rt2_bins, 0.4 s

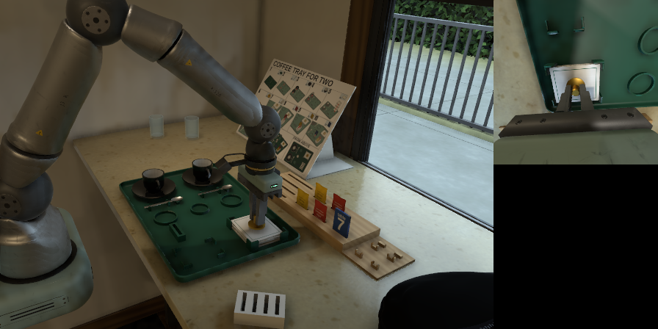R 491 -163 49, 0 0 -100, 0 100 0, 15. Base. Camera 39 -835 566, 48 77 -43, 86 -51 3

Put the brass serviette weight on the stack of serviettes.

0 128 128 126 128 128 128 232 128 128 128
